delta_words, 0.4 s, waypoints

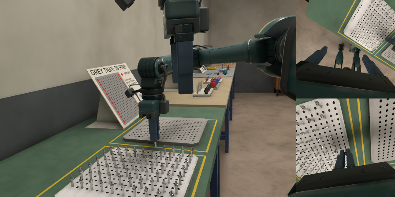R 4 253 673, 0 100 0, 36 0 93, 7. L 53 50 393, 0 100 0, 3 0 100, 110. Base. Camera 319, -1 19 98, 100 7 0

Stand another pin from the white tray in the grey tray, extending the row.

R right 5 up 26 away 56 tipaway 0 close 7 L right 0
